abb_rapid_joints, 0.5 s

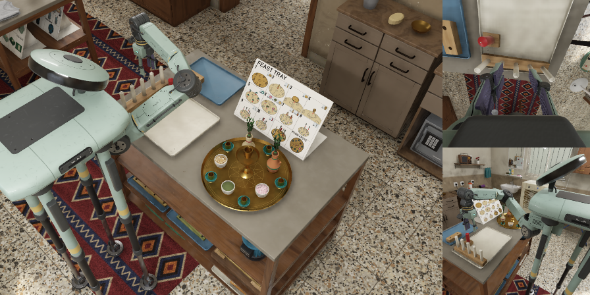R joints 27 114 -71 105 -61 101 -13, 591 230 1034, 0 0 -100, -99 -14 0, 50. Torso joints 621. Base. Camera -315 -1086 2377, 46 43 -78, 69 -73 1
MoveAbsJ [26.9,114.2,-70.9,105.0,-61.0,100.6,-13.3], vmax, fine, tool0;
g_MoveTo 49.6;
Set_torso [620.7];
Set_base [0.0,0.0,0.0];

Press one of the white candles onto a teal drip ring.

MoveAbsJ [19.9,112.2,-77.1,105.8,-65.0,95.2,-8.5], vmax, fine, tool0;
Set_base [0.0,-0.1,0.0];
